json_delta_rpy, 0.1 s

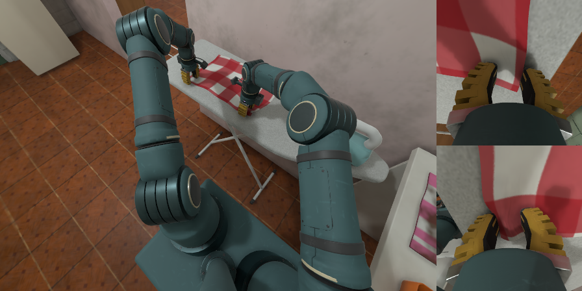R 532 281 893, 2 0 -100, 100 5 2, 34. L 514 605 894, 2 0 -100, -100 -6 -2, 36. Camera 59 42 1494, 37 31 -88, 65 -76 0

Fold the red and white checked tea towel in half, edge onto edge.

{"right": {"position": {"x": 1.5, "y": 0.1, "z": -0.3}, "grip": 0.28}, "left": {"position": {"x": 1.7, "y": 0.3, "z": 0.1}, "rotation": {"roll": 0.0, "pitch": -0.1, "yaw": 0.0}, "grip": 0.22}}
